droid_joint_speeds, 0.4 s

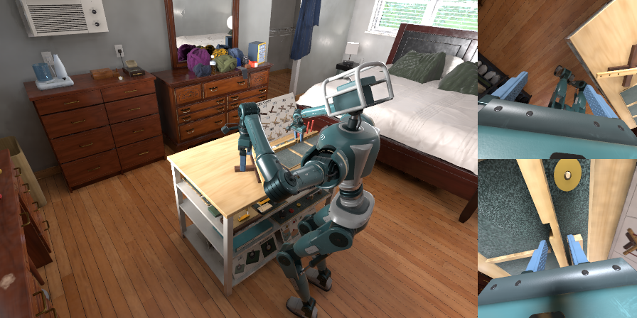R joints 87 65 -111 76 -99 74 -59, 457 -525 41, -7 -25 -97, 96 -27 0, 40. L joints 167 76 -132 112 -61 115 -121, 309 382 387, 0 0 -100, 39 -92 0, 110. Torso joints 377. Base. Camera -181 1126 978, 48 -68 -55, -81 -59 3

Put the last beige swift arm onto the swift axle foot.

[-0.01, 0.00, 0.00, 0.00, 0.00, 0.00, 0.00, 1.00, 0.00, 0.00, 0.00, 0.00, 0.00, 0.00, 0.00, 0.00, 0.000, 0.000, 0.000, 0.000]
